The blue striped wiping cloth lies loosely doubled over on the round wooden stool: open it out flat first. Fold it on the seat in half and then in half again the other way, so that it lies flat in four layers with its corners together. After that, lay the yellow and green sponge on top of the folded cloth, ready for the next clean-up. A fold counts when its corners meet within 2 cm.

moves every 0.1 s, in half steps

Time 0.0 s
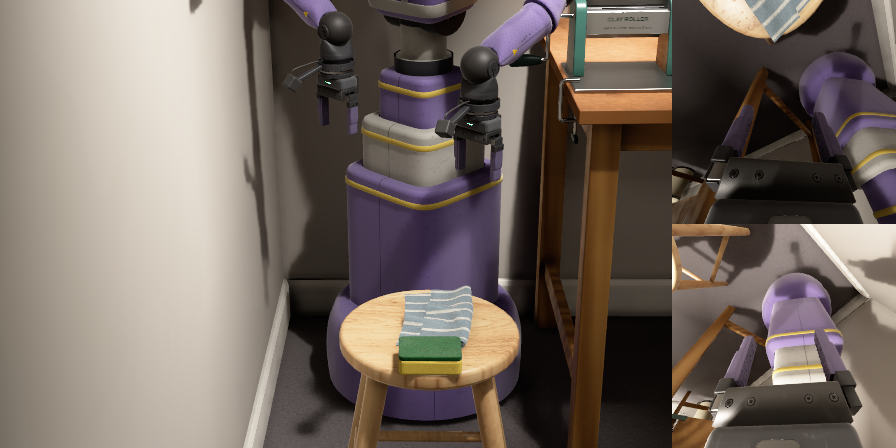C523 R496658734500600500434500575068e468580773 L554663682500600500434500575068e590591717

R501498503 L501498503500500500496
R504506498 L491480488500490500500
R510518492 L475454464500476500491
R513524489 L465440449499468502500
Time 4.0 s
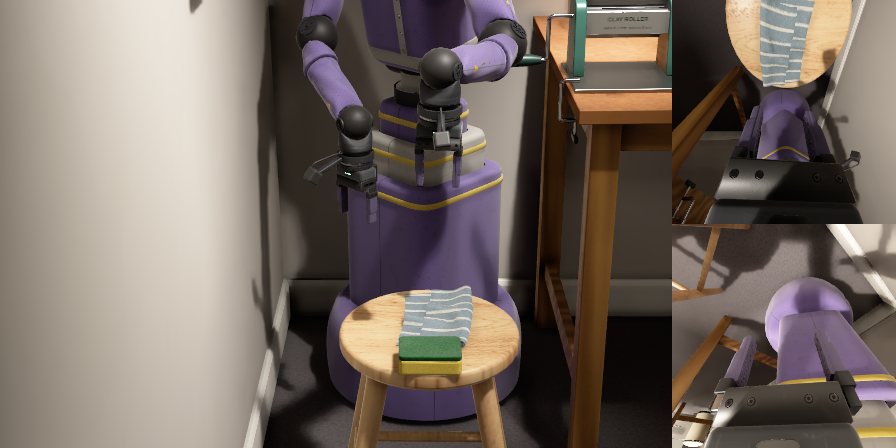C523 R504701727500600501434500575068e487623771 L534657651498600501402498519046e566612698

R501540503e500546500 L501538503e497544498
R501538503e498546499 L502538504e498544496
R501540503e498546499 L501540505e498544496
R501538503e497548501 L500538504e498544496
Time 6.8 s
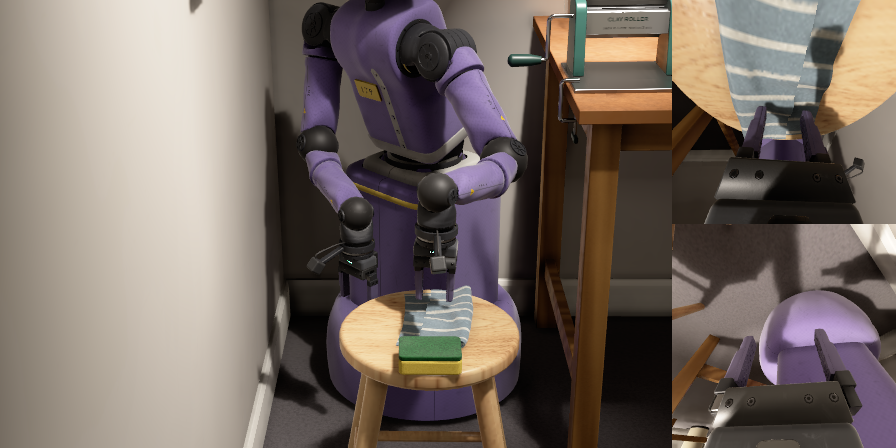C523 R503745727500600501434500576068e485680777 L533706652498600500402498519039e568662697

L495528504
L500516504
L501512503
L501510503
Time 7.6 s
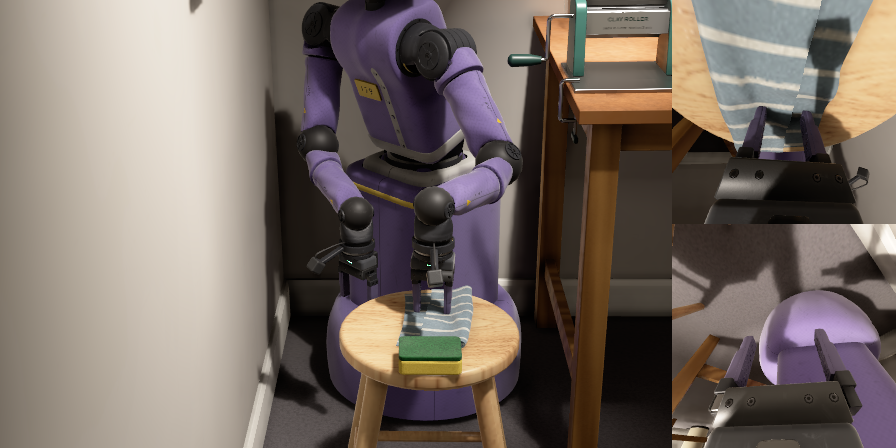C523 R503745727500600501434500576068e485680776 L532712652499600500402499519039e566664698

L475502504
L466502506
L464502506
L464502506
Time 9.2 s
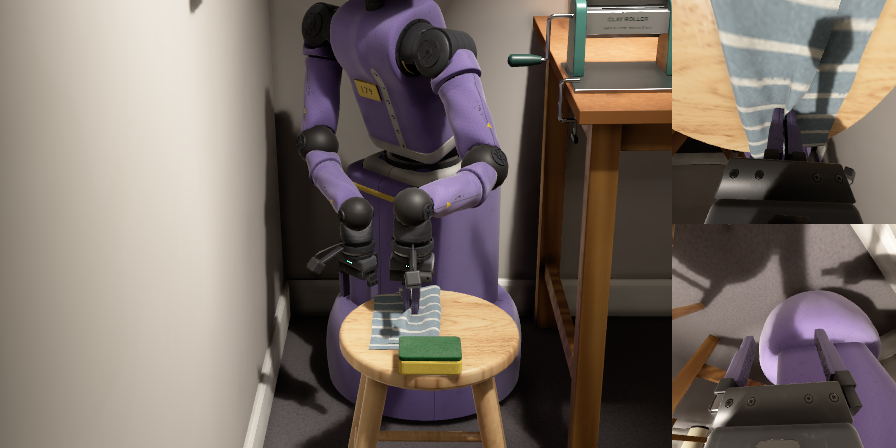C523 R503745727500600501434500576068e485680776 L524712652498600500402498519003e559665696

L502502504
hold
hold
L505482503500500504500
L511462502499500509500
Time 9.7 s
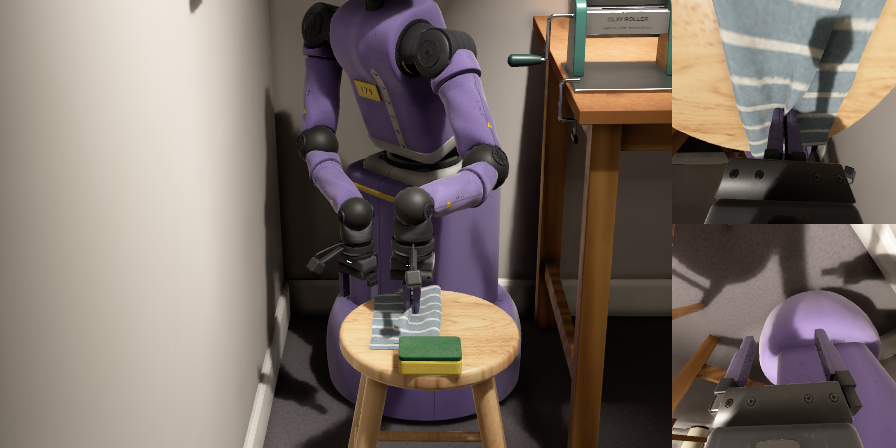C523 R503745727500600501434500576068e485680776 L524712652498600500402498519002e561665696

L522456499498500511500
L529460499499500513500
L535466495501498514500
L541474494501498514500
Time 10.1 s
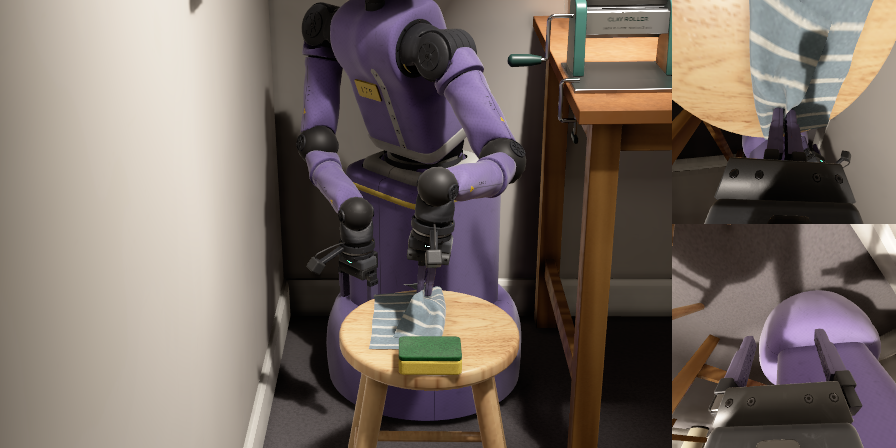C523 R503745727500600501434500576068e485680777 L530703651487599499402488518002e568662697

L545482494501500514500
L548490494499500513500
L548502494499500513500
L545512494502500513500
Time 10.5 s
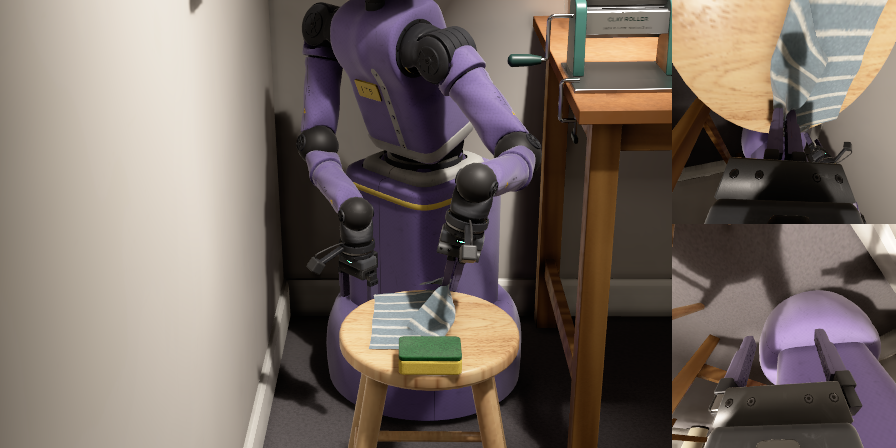C523 R503745727500600501434500576068e485680777 L540701649476597499405477518002e575661700

L538520495502498513500
L532526498499498513500
L522532499499500513500
L513534501500500512500
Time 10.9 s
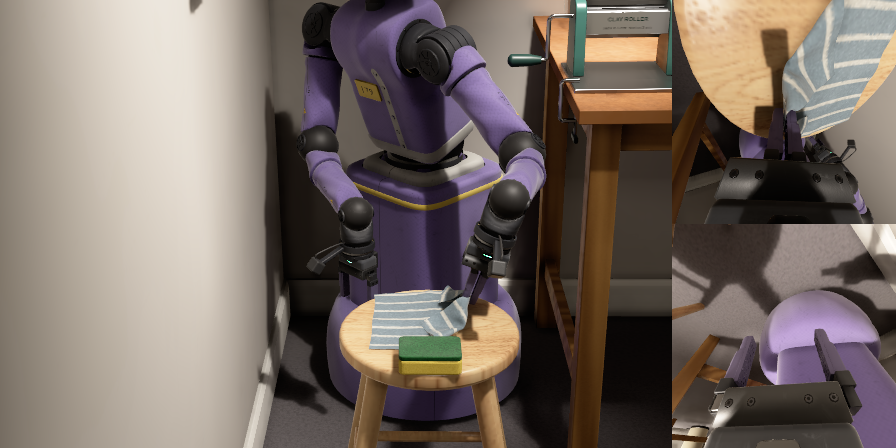C523 R503745727500600501434500576068e485680777 L547706648467594500407468518002e577662702

L506522501
L502506504499500502500
L501498503
hold
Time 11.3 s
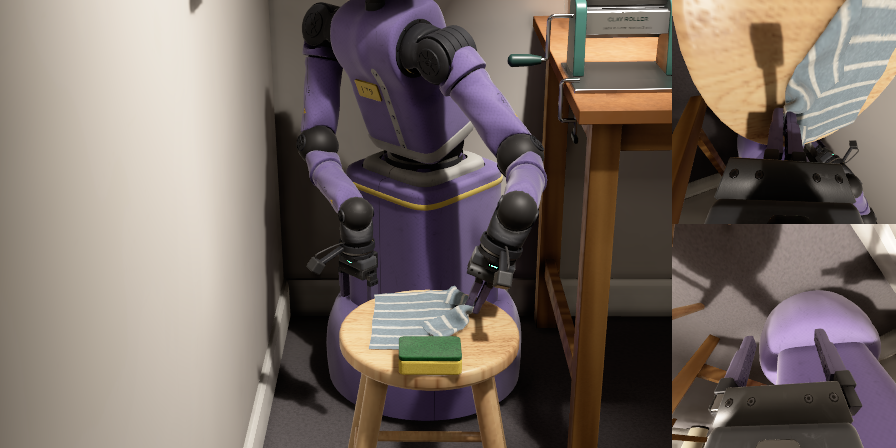C523 R503745727500600501434500576068e485680777 L548710647463593500409464518002e576663703

hold
hold
hold
L502496501500498488513
L506496501501498475528
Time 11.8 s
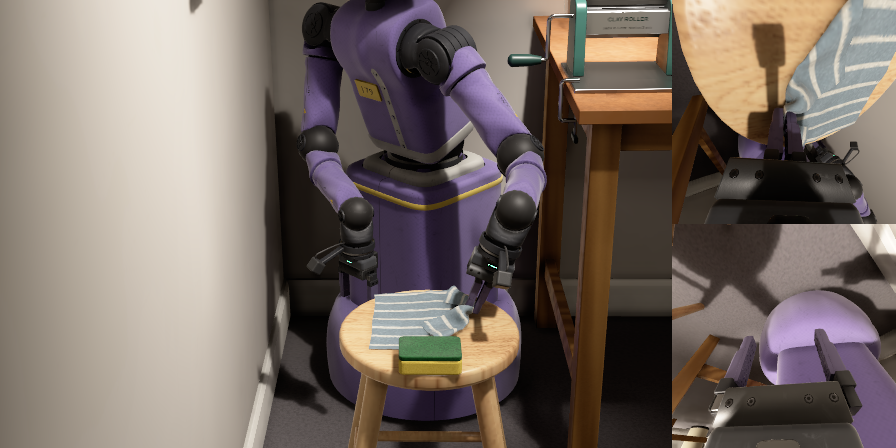C523 R503745727500600501434500576068e485680777 L548710647466594500407467517002e576663703

L508496502500500469500
L506494501499500471500
L504490500500500484500
L503484502500500493500
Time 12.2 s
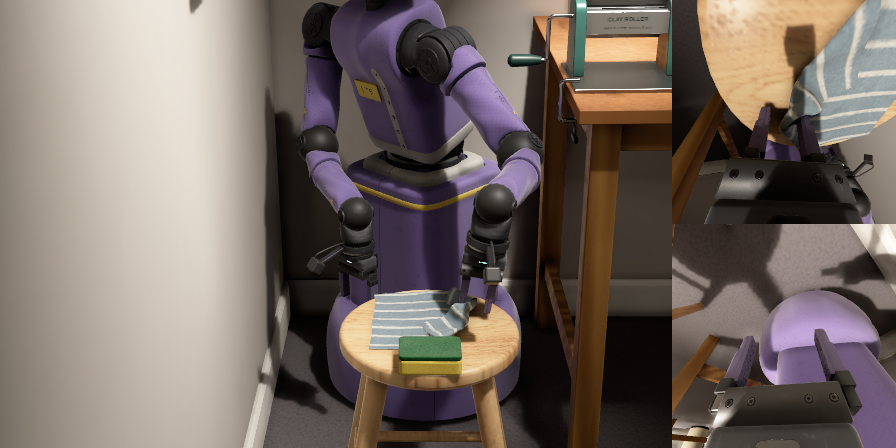C523 R503745727500600501434500576068e485680777 L549709647485599500403485517030e576661700

L501472503500498481500
L497464505500502469492
L490476508499524478500
L484494511498548492485
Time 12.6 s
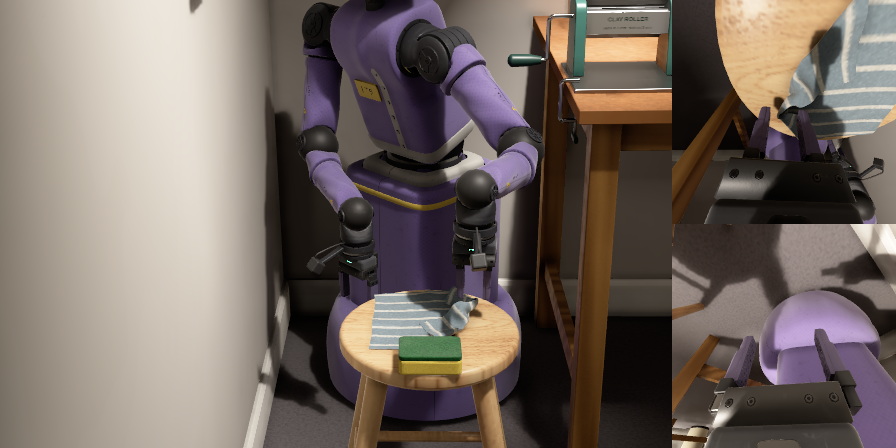C523 R503745727500600501434500576068e485680777 L548704648500600499403500524028e575658698

L481500512498560496500
L480500514499560497493
L480500514499560497500
L481502512497560498493
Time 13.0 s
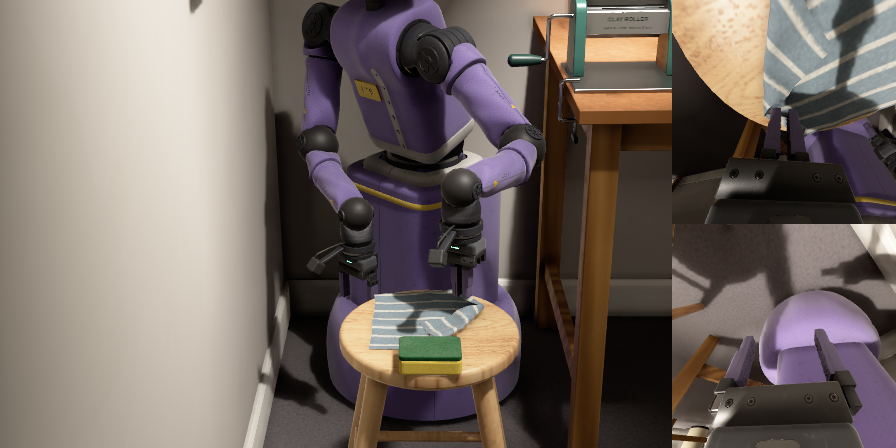C523 R503745727500600501434500576068e485680777 L545704649502600498420503560007e576656697

L483502513497560498500
L483500513499554497500
L489500510501532498500
L497498505500512500500
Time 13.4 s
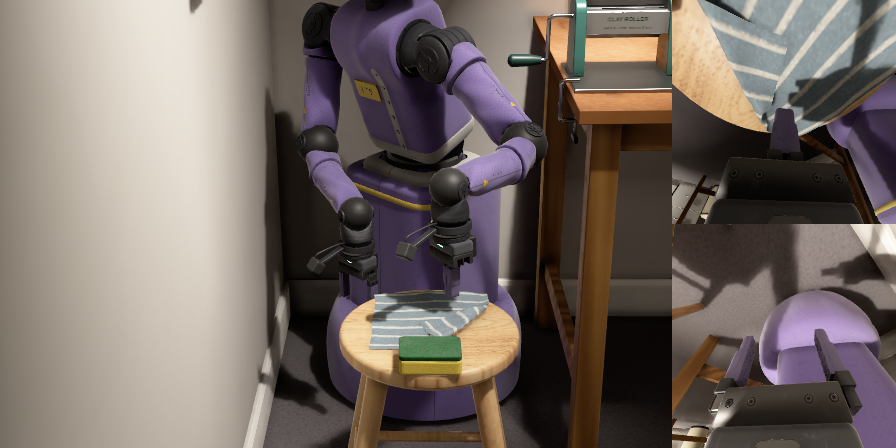C523 R503745727500600501434500576068e485680777 L541705652503600496452505588000e576655696

hold
hold
hold
hold
L500520504500502500500
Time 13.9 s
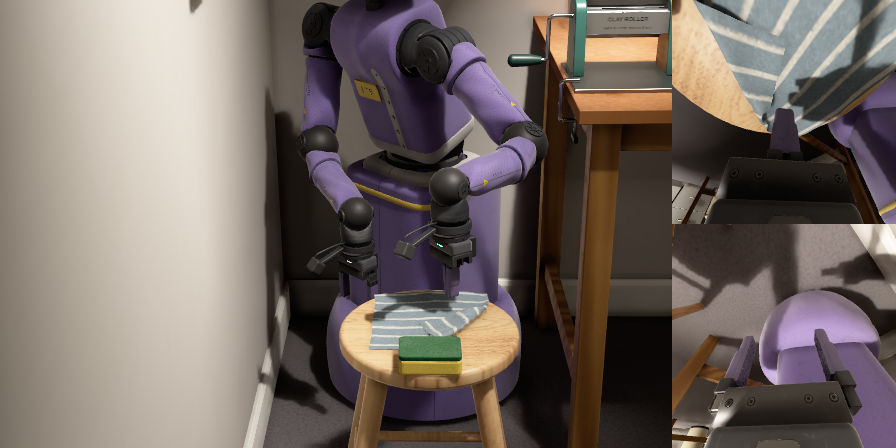C523 R503745727500600501434500576068e485680777 L540706652503600495453506588000e576655696

L497542505500506500500
L497536505
L501522503498502499514
L504508498
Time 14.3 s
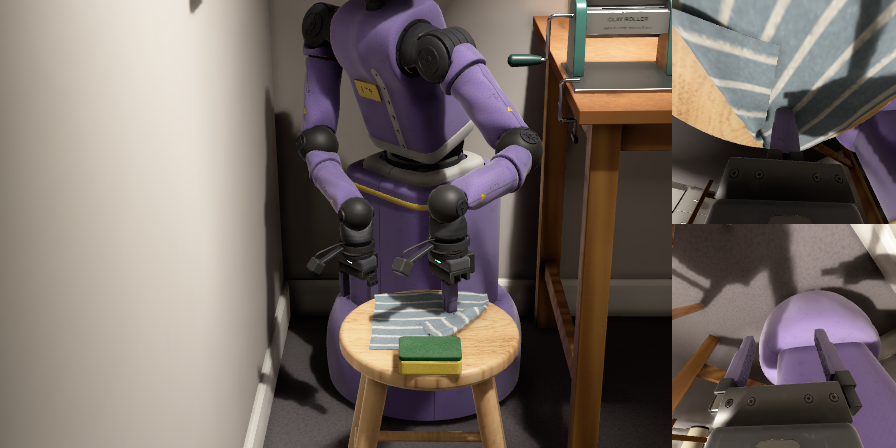C523 R503745727500600501434500576068e485680777 L540712652503600495456506590000e575658697

L507502492500500500527
L510502487
L509502489500500500529
L508502491
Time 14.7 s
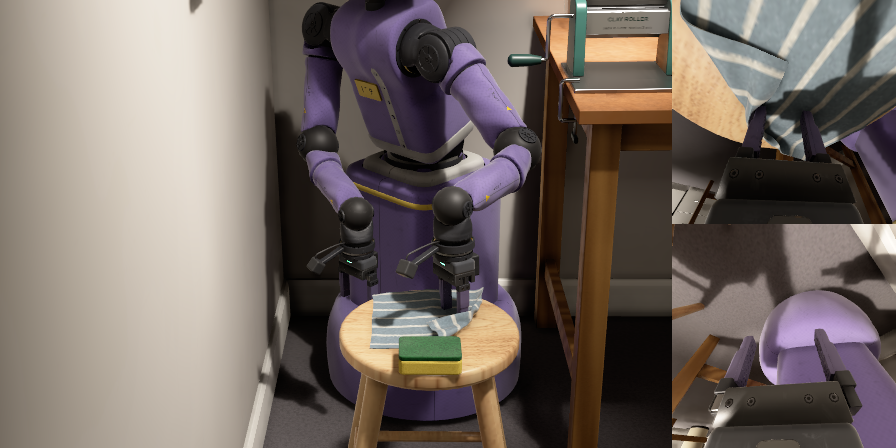C523 R503745727500600501434500576068e485680776 L541712649502600496456505590041e574657696

L508502491498500499515
L509502489
L509502489500500500514
L510502487
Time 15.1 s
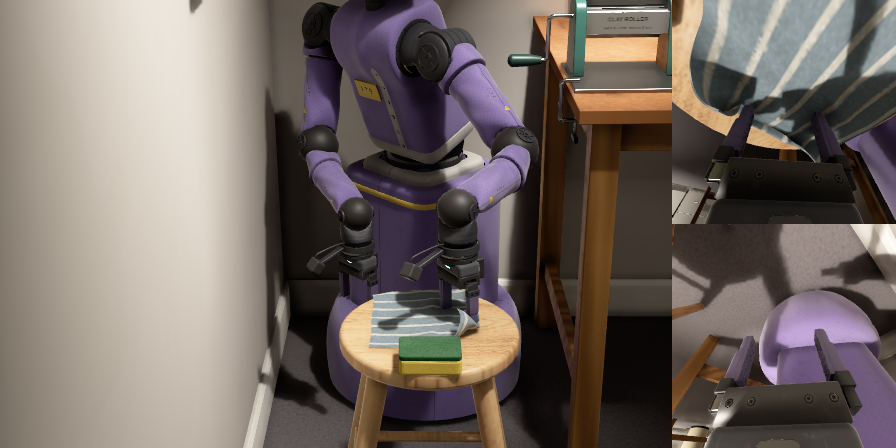C523 R503745727500600501434500576068e485680776 L543712646502600496456505590067e572657695

L508502491
L506494494
L503484499497500498500
L502466501
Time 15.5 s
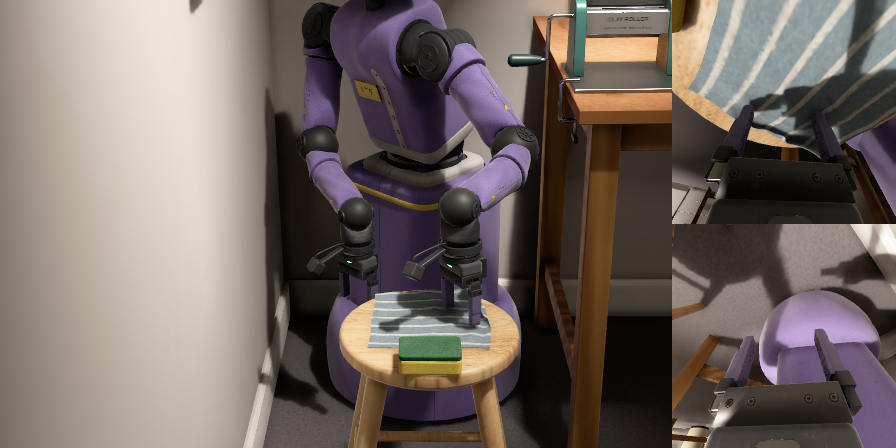C523 R503745727500600501434500576068e485680776 L544710645502600496456505590068e572656695

L502456504498496499494
L508468507499476502500
L514488511501456503488
L518498513501446503500
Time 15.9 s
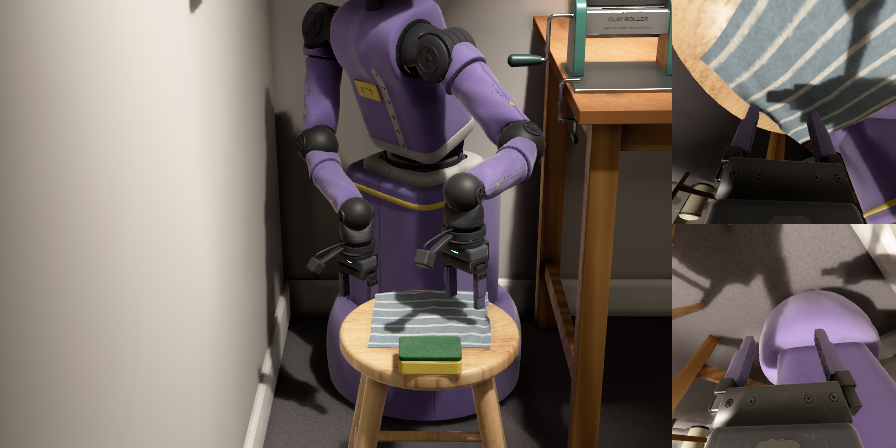C523 R503745727500600501434500576068e485680777 L546705646502600496437505577056e575654695

L518500513501446503494
L518500513502446504500
L520500514503446502494
L520498514502446501500
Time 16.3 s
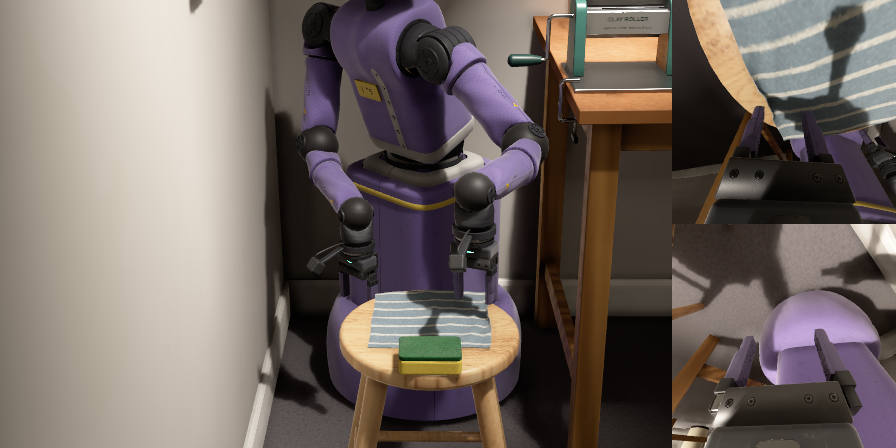C523 R503745727500600501434500576068e485680777 L550705648502600498411502545044e577656698

L518498513501446503494
L517498515501446503500
L515498514502448501500
L511500509502468501500
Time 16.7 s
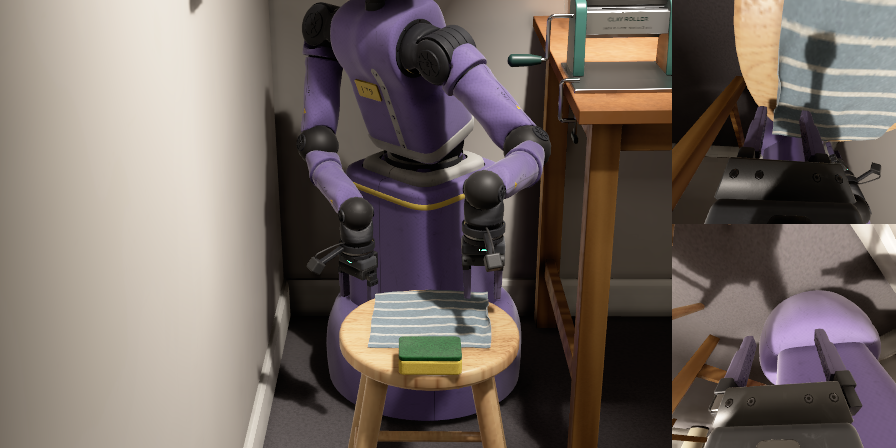C523 R503745727500600501434500576068e485680777 L553705650500600499401500511038e579658701

hold
L501498503
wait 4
L499496502
hold
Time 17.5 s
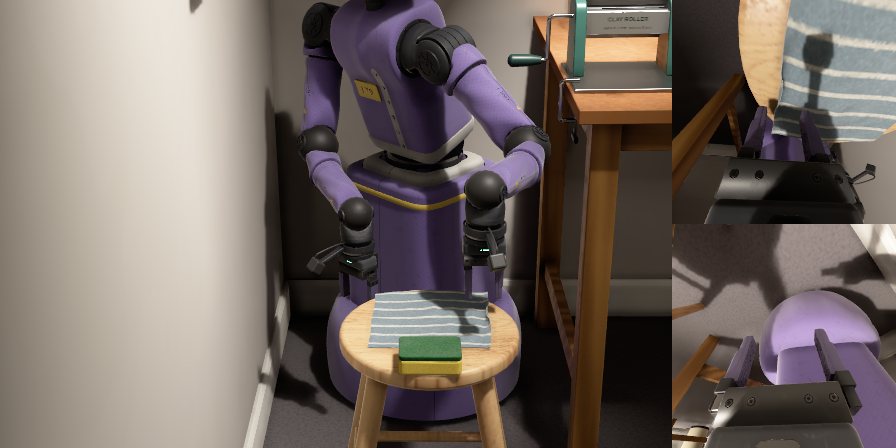C523 R503745727500600501434500576068e485680777 L553705650500600500400500507038e579659701

hold
hold
L502522501500502500500
L502542501500504500500
L501534503
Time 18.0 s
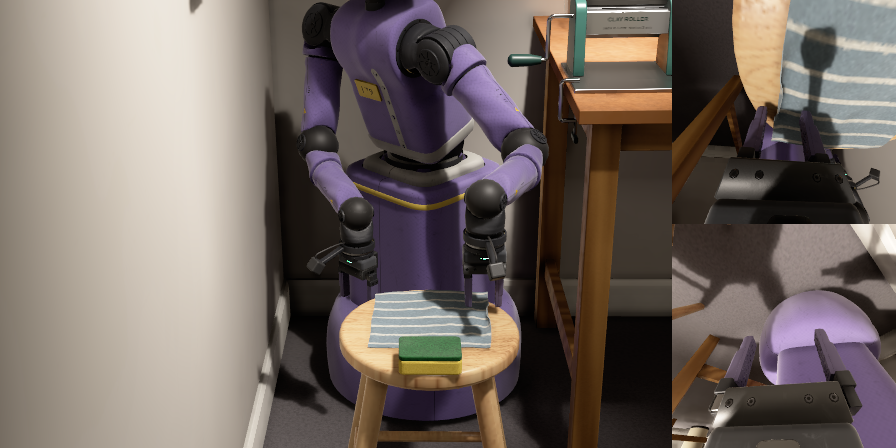C523 R503745727500600501434500576068e485680777 L553710650500600500400500508038e577660701

L499516502498500499492
L496506502
L493502503500500500487
L491502504
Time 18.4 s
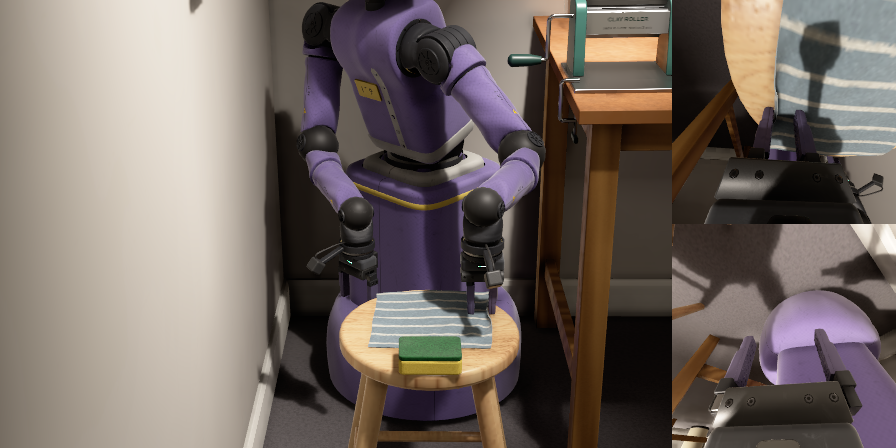C523 R503745727500600501434500576068e485680777 L552712650500600500400500508022e576661701

L491502504500500500490
L491502504500500500490
L492502505500500500494
L491502504500500500494
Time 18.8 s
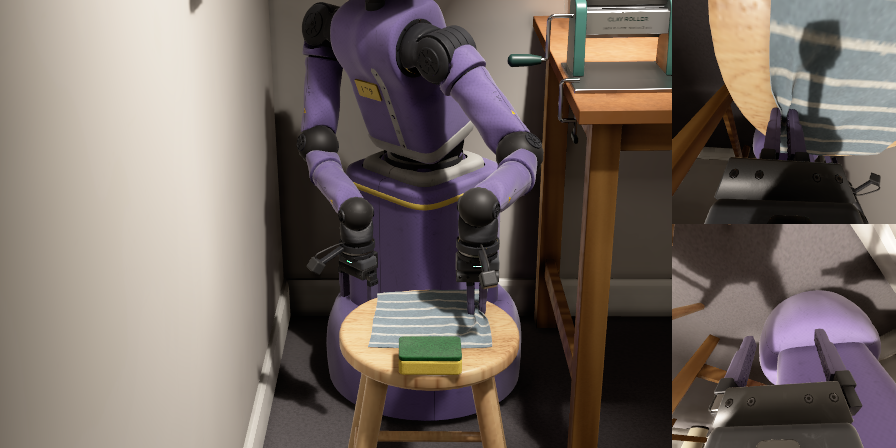C523 R503745727500600501434500576068e485680776 L550713650500600500400500508007e575661701

L491500504
L492500505
hold
hold
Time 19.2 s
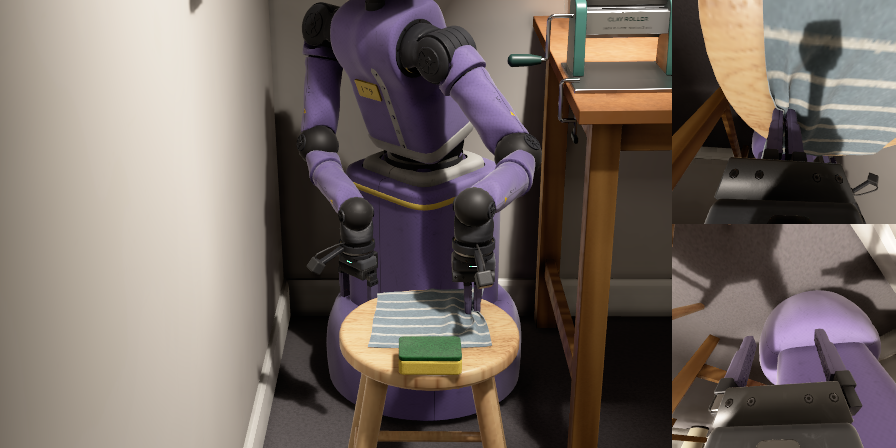C523 R503745727500600501434500576068e485680776 L549712650500600500400500508003e575661700

hold
L498482503
L492464505
L485458505498500499500
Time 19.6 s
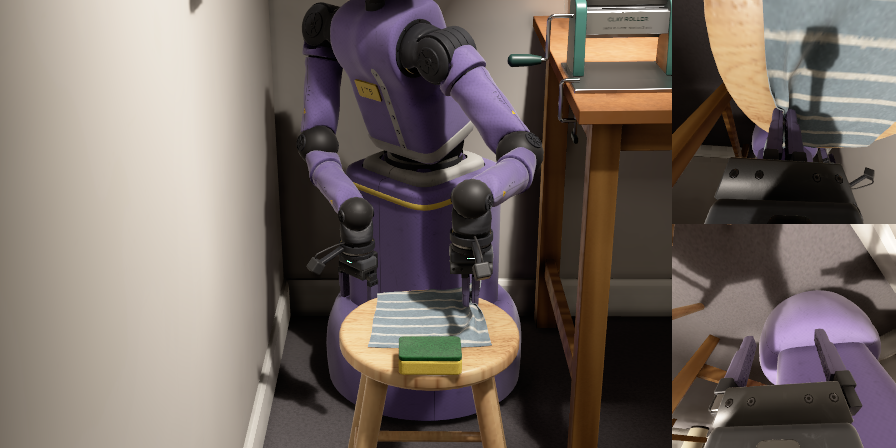C523 R503745727500600501434500576068e485680777 L548708650500600500400501508003e575661700

L480462507499500497500
L473466507500500496500
L466470506499500495500
L461474507499500495500
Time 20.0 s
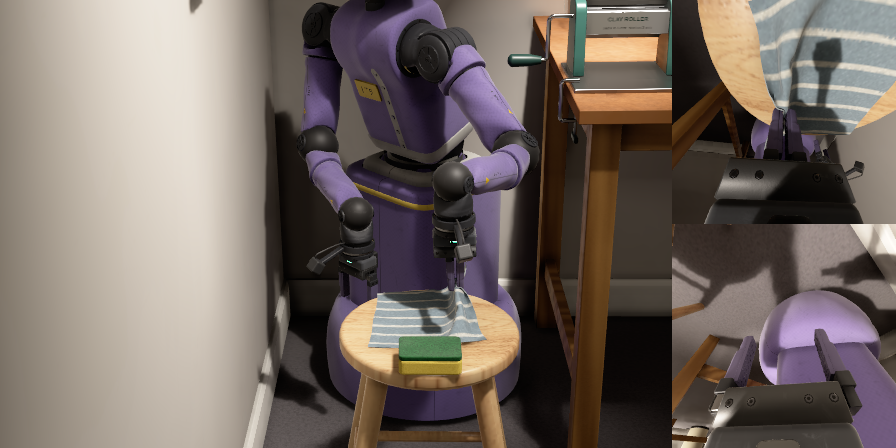C523 R503745727500600501434500576068e485680777 L541701651504600499400504508003e573659697

L457478509500500496500
L455486508500500493500e469492477
L454494510501500491500e468488476
L455500508499500490500e463494480
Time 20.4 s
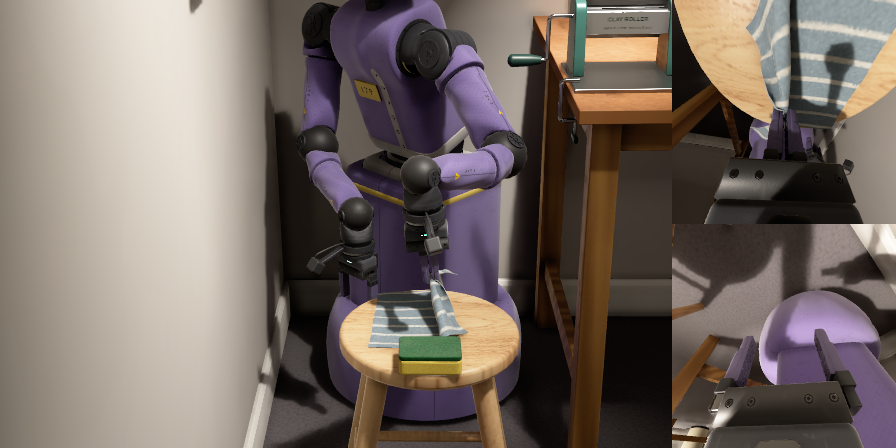C523 R503745727500600501434500576068e485680777 L531699653511599499401511508003e567658693

L457504509499500490500e455502485
L460510509499500490500
L464518506499500490500
L471522506498500487500
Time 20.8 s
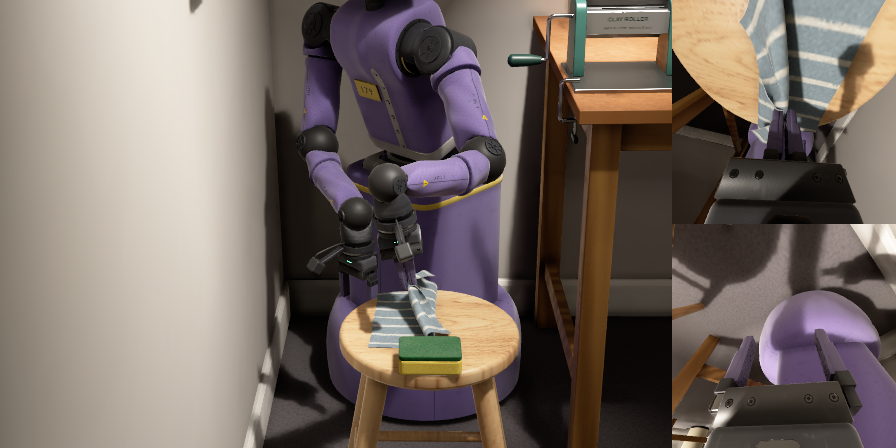C523 R503745727500600501434500576068e485680777 L522703654519598498402520508003e557659691

L477522507498500487500
L487514506498500492500
hold
hold
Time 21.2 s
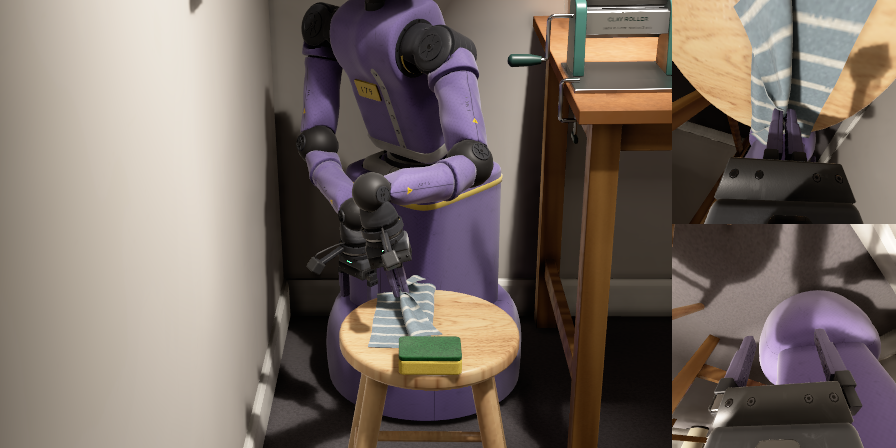C523 R503745727500600501434500576068e485680777 L520705654525597498403525508003e552661691

hold
hold
hold
L491502499
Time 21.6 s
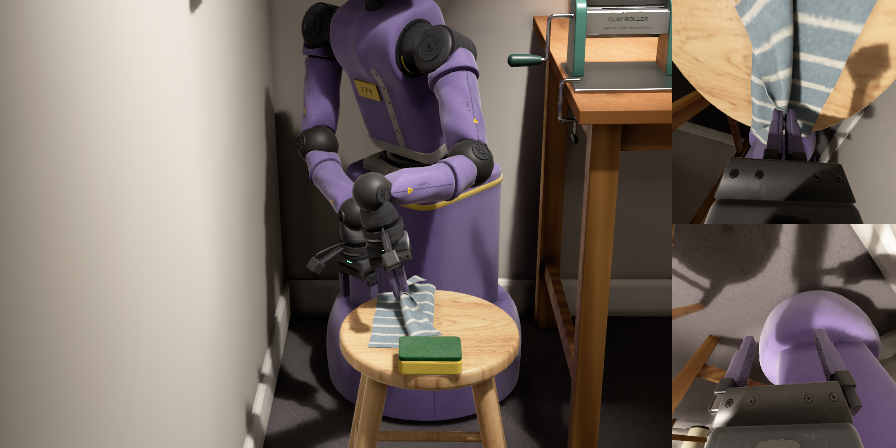C523 R503745727500600501434500576068e485680777 L520705654524597498403525508003e552661691

L483508497
L487516499
L490520501500500500512
L493512503500500507500
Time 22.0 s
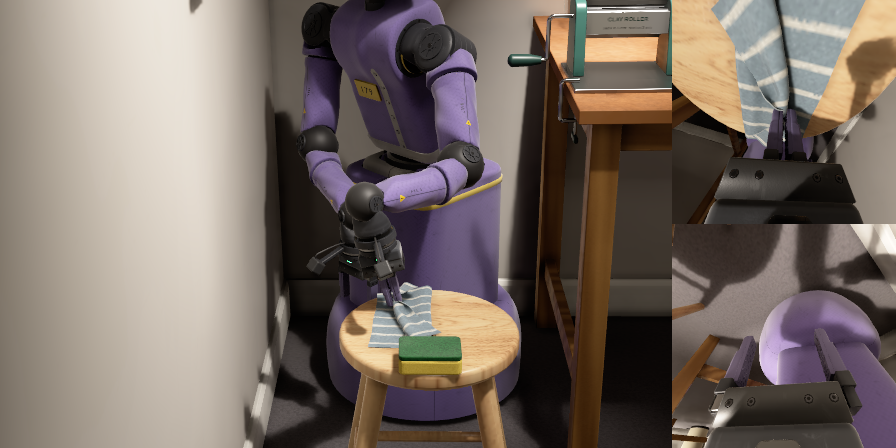C523 R503745727500600501434500576068e485680777 L517709654524597498403524508003e548661691

L493500503501500517527
L496496502502500520500
L495496501500500519500
L496492502500500512500
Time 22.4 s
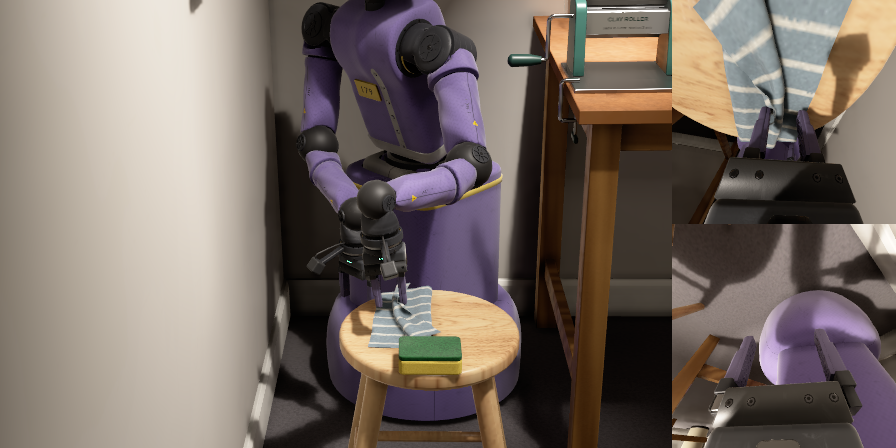C523 R503745727500600501434500576068e485680777 L515709654511599499401511508030e552662692

L498486503499500506500
L500474504500500512500
L503464502500496519492
L509474501500474516500
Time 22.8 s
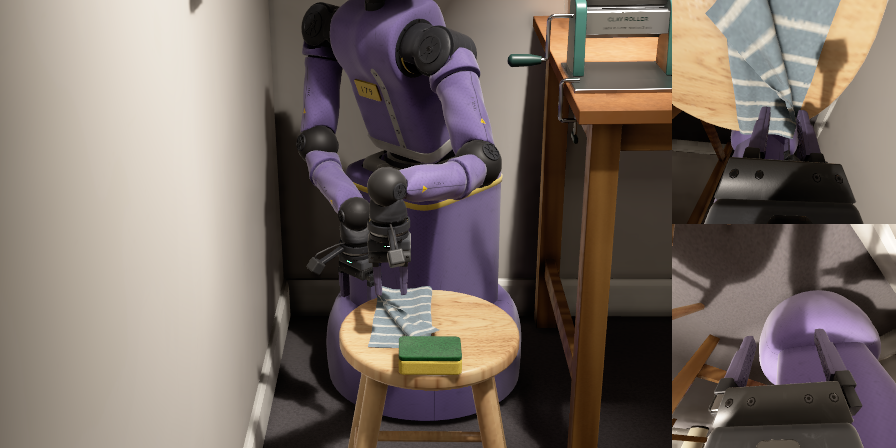C523 R503745727500600501434500576068e485680777 L515704654502600499400502507030e556661692

L514492499499448509485
L516502500500438504500
L518504501499436502494
L519502500499436502500
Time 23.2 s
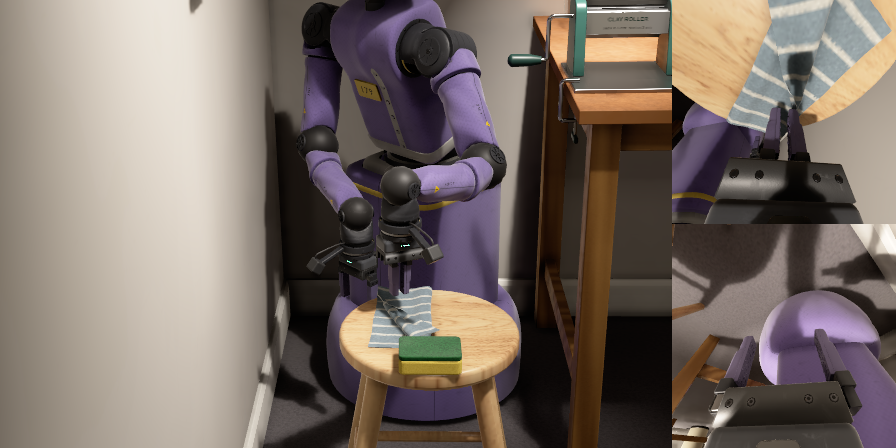C523 R503745727500600501434500576068e485680777 L519704653498600498407498464008e558663695

L519502500498436503492
L518502501498436503500
L516502500498442503500
L509500501499464502500
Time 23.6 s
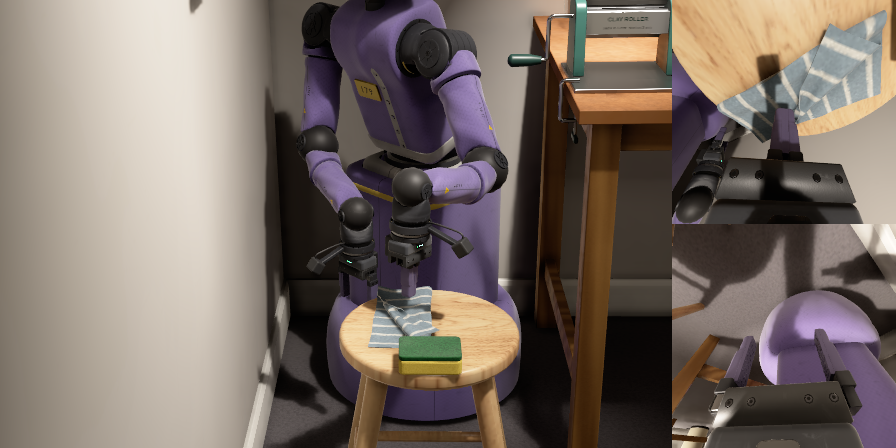C523 R503745727500600501434500576068e485680777 L523705653496600496436495423000e560666698

L503498502
hold
hold
L500520500498510499500
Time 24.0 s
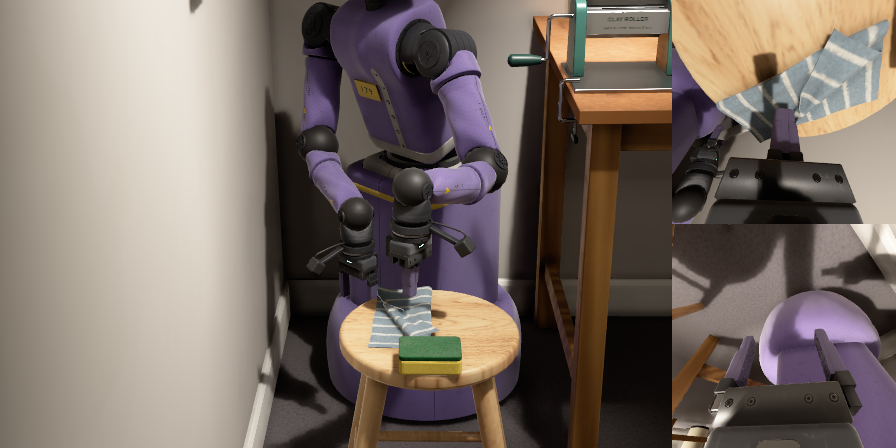C523 R503745727500600501434500576068e485680777 L523705653497600496438495422000e560667698

L499540497498518499500
L498536499500514500500
L499522502500506500514
L495508497
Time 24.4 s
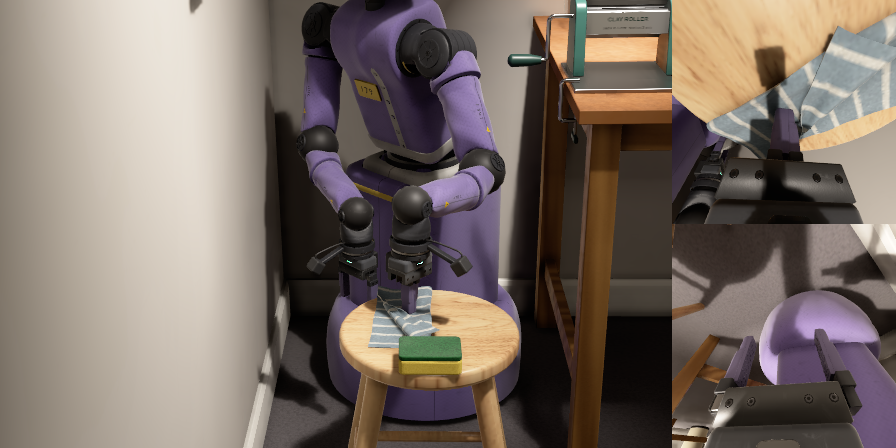C523 R503745727500600500434500576068e485680777 L522712652497600496431495428002e559668698

L492502493500500500527
L491502492
L491502492500500500518
L489502491
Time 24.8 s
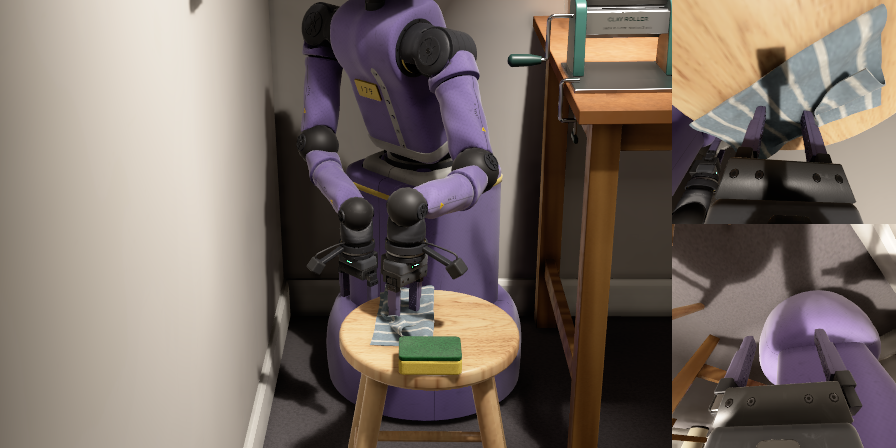C523 R503745727500600501434500576068e485679776 L520712649497600497431496428042e555667697

L489502491499500502514
L489502491
L491502492497500501514
L489502491497500501500
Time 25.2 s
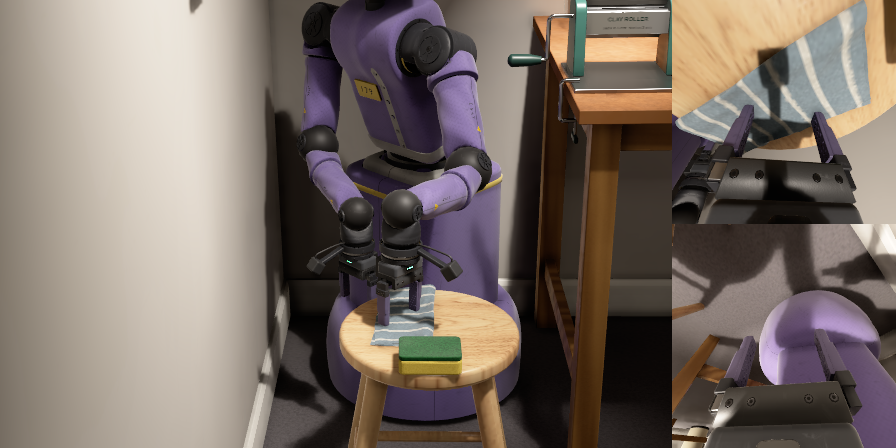C523 R503745727500600501434500576068e485679776 L518712647497600496431495428067e552665695

L490500494
L493494496
L497484498
L499466502
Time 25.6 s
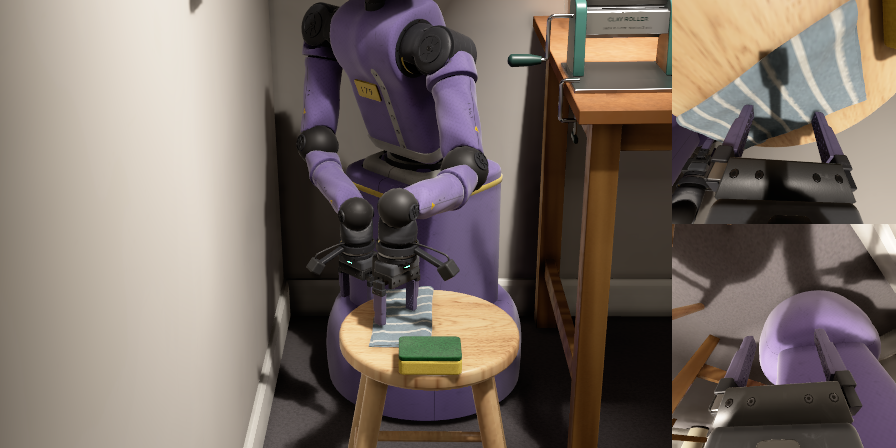C523 R503745727500600501434500576068e485680776 L517711646497600496431495428068e550665694

R501498503 L502456508500496500488
L507472532500474500500
L511492560500452500476
L514500574500442500500e529534541
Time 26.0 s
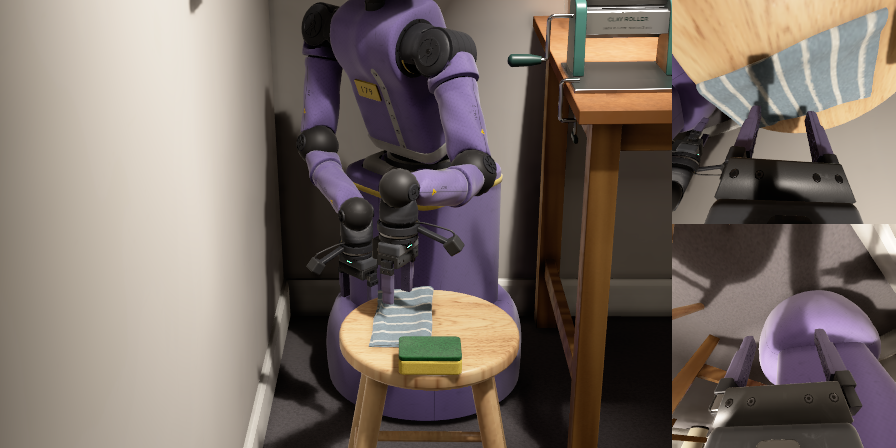C523 R503745727500600501434500576068e485680777 L518705654498600495450494414045e555667697

L514502574502440501480e527532541
L515504572502440501500e529524538
L515504569503444499500e534512529
L508502545503464499500e522502513
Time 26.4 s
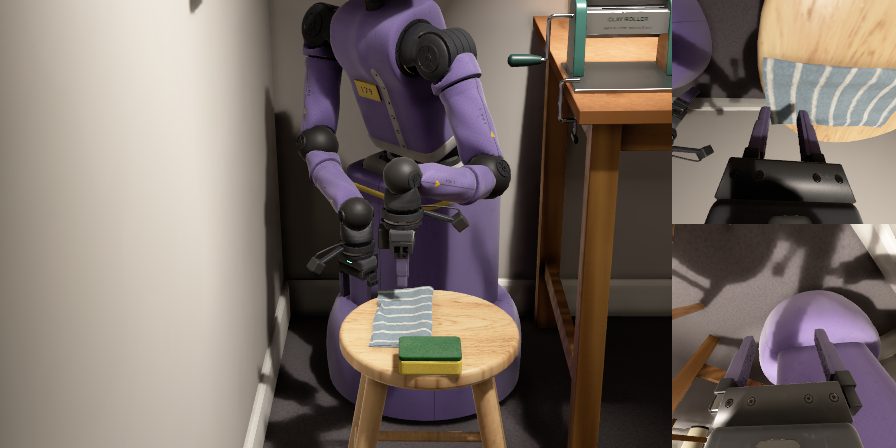C523 R503745727500600501434500576068e485680777 L521706667499600495486495401031e562673706

L504500516
hold
hold
L503520507500498500500
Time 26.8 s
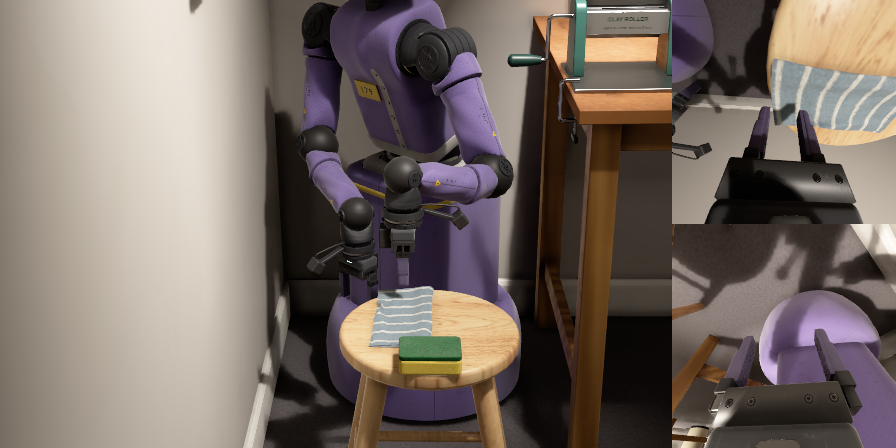C523 R503745727500600501434500576068e485680777 L522706669500600495491495400031e564672706

L507540509500496500500
L504532505
L502516501500500500495
L500506500
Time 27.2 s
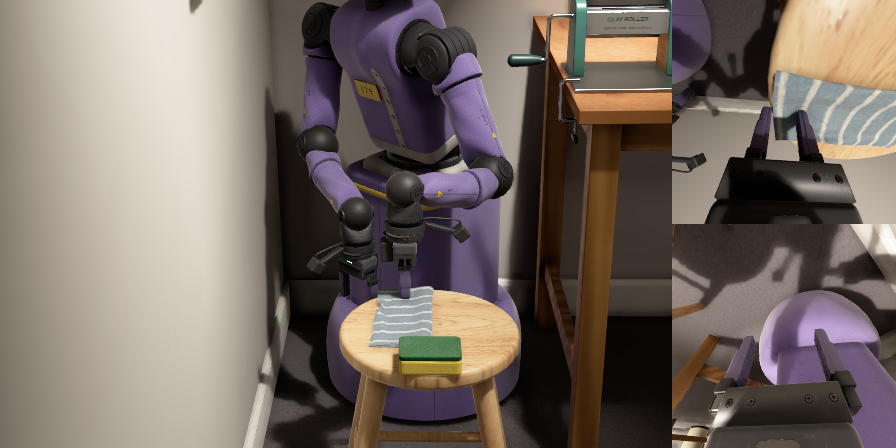C523 R503745727500600501434500576068e485680777 L522713670500600496493496400026e564674709

L501502498500500500492
L500502496
L500502496500500500490
L500502496500500500490
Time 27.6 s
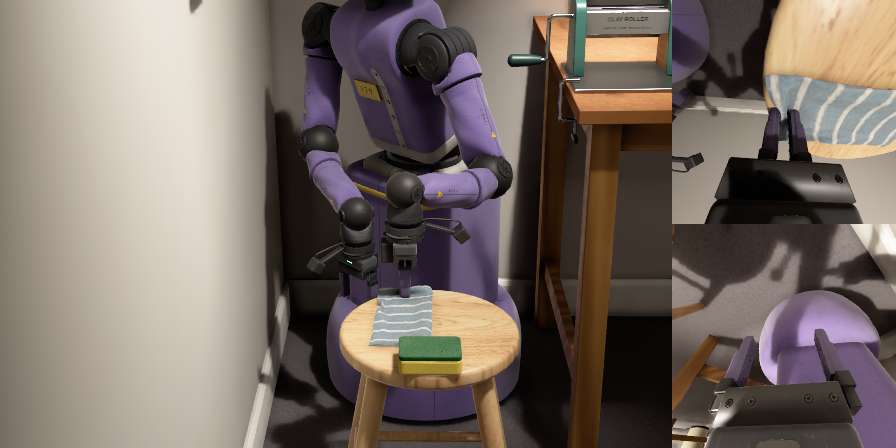C523 R503745727500600501434500576068e485680776 L522712668500600495493495400010e564674708

L500502496500500500495
L500502493500500500495
L501502491
hold
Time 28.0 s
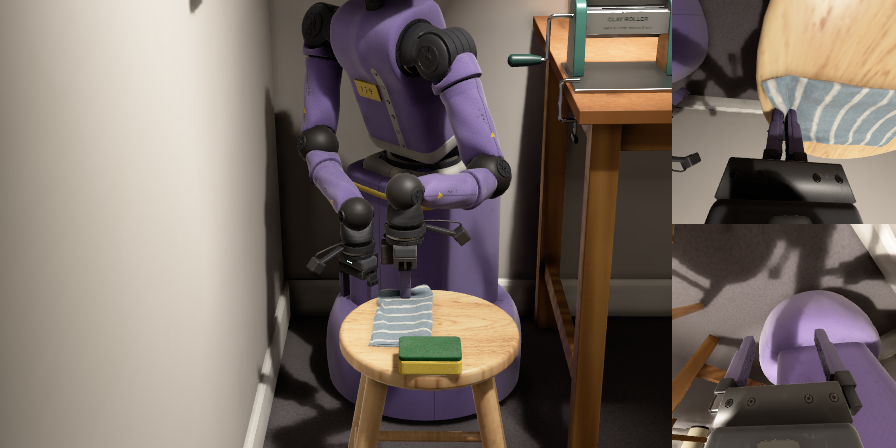C523 R503745727500600501434500576068e485680776 L522712667500600496493496400004e563673707

hold
L500502500498500499490
hold
hold
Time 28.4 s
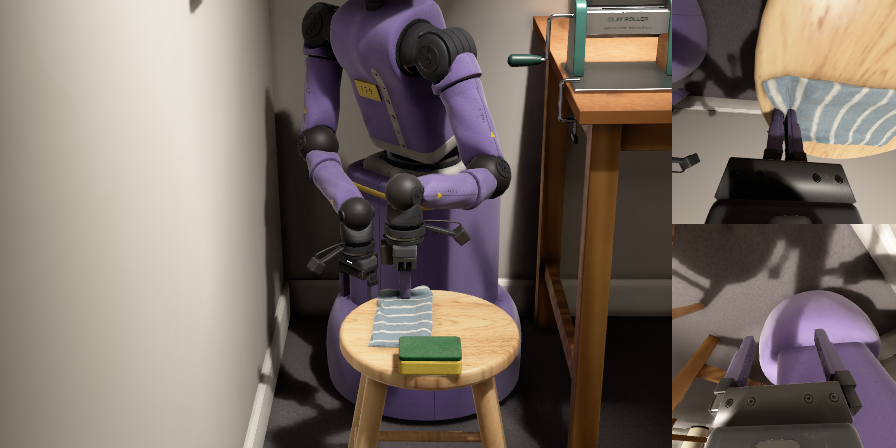C523 R503745727500600501434500576068e485680776 L522712666500600495493495400003e563673707

L503488511
L503476523
L503472534
L505474543
